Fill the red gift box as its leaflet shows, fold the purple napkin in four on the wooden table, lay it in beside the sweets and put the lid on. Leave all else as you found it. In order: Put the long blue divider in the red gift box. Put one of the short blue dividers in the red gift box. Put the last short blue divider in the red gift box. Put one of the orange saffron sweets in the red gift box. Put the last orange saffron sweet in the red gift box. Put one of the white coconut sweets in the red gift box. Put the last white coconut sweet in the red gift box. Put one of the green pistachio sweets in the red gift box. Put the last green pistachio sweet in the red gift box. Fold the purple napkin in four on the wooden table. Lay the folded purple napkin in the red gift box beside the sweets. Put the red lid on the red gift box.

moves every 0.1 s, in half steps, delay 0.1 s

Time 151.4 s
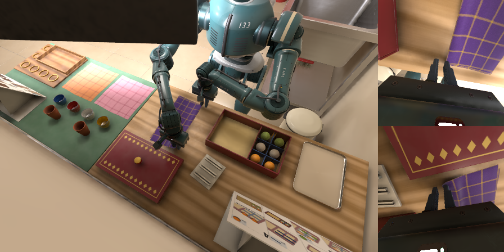C558 R476689341500600500412500548014e462630415 L508690400500600500412500548014e568639356

R500438500e494460500 L501440502
R500454500e498470499 L500454500
R500476500e500490500 L500476500
Re500496500
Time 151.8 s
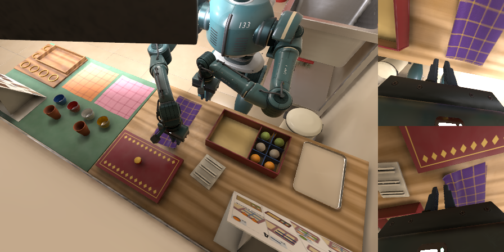C558 R476678341500600500412500548014e461624415 L508678400500600500412500548014e567634356

L500500500
hold
R499500502500498500536 L499500498500502500536
R493500512499490498500 L495502491500512500500
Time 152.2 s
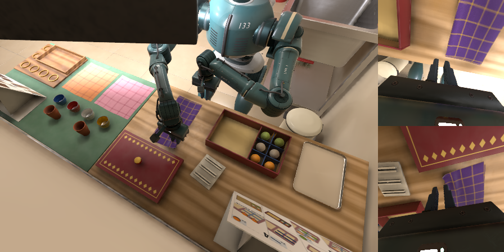C558 R476677341500600500412500548015e460624415 L508678400500600500412500548014e567634356

R485502527498476499500 L492502479501526502500
R475502549496456499500 L487500464499546502500e517488493
R466502569496436499500 L482500453497562505500e519484492
R456504584495424497500 L477502444498576507500
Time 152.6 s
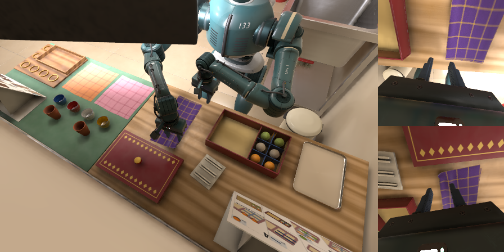C558 R472677349500600497403501525050e446625424 L506678394498600500427499569047e570632355

R453506593494416495500 L477502436500586506500
R452504598494412495500 L476500434497590505500
R454502599495412497500 L477502436498590507500
R454502599495412497500 L476502440498588507500
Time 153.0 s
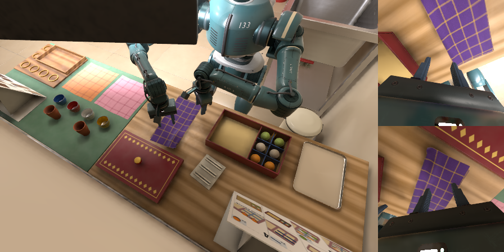C558 R462678368505600494407502464050e428628444 L501678381493600501481497598050e574631353

R455504595495414497500 L478504446498586507500
R467508577495422497500 L477506457497576505500
R482516553495436497500e481502549 L474516468497560505500
R511534522498462499500 L461534489499536502500
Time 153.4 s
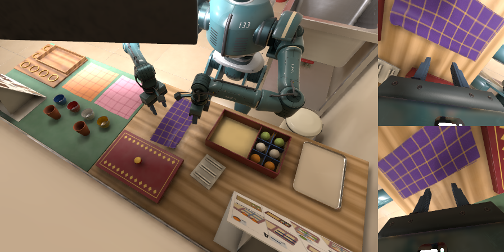C558 R454679386510599493443500418050e419629461 L496679370490599505539499592050e574632353

R531552499 L452550506
R536552487502498499500 L456546513498502501500
R527536486 L470534513e470508511
R516516491 L484518509
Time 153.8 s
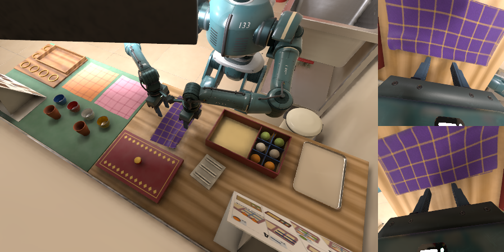C558 R459689386511599494452500412050e421634457 L487688371490599506549500587050e566635356

hold
R500500500
hold
hold
hold
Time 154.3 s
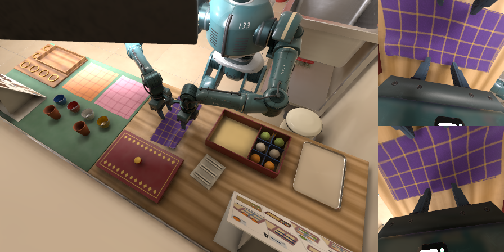C558 R461690385511599494452500412050e422634456 L486690372490599506548500588050e565635357

hold
R501506498 L501508502500498500500
R507512494500498500500 L499522502500496500500
R511516488500496500500 L495534506500494500500
R511516486500494500500 L495538506500494500500
R511514486 L497532505500496500500
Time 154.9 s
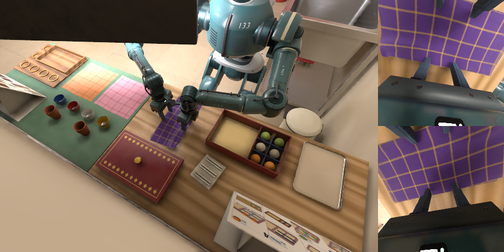C558 R462693384511599495454500411050e423635454 L485695373489599505545500589050e564639358

R509510489500496500500 L499520502
R507508489 L499518502
R503504495500498500500 L501512502
L501510502
